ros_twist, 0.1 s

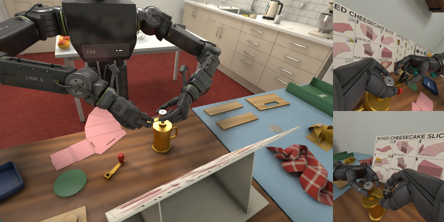R 524 73 956, -23 67 -71, 94 33 0, 27, tips 13 19 104, 20 59 105, 5 58 105, -9 34 56, -18 33 50. L 514 123 952, -9 -90 -42, -100 10 0, 14, tips 13 -20 105, 13 -58 106, 5 -36 62, -8 -34 56, -18 -33 50. Base. Camera 957 -39 1316, -74 30 -59, 33 94 7

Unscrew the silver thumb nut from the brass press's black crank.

right_twist: {linear: {x: 0.000, y: 0.000, z: 0.000}, angular: {x: 0.00, y: 0.00, z: 0.00}}
right_gripper: {position: 0.025}
right_thumb: {thumb_x: 0.000, thumb_y: 0.045, thumb_z: -0.010}
right_index: {index_x: 0.005, index_y: -0.019, index_z: -0.005}
right_middle: {middle_x: 0.000, middle_y: -0.024, middle_z: -0.005}
right_ring: {ring_x: 0.000, ring_y: 0.000, ring_z: 0.000}
right_little: {little_x: 0.000, little_y: 0.000, little_z: 0.000}
left_twist: {linear: {x: 0.000, y: 0.000, z: 0.000}, angular: {x: 0.00, y: 0.00, z: 0.00}}
left_gripper: {position: 0.007}
left_thumb: {thumb_x: 0.000, thumb_y: -0.018, thumb_z: 0.000}
left_index: {index_x: 0.000, index_y: 0.019, index_z: 0.000}
left_middle: {middle_x: 0.000, middle_y: 0.000, middle_z: 0.000}
left_ring: {ring_x: 0.000, ring_y: 0.000, ring_z: 0.000}
left_little: {little_x: 0.000, little_y: 0.000, little_z: 0.000}
cmd_vel: {linear: {x: 0.000, y: 0.000}, angular: {z: 0.00}}
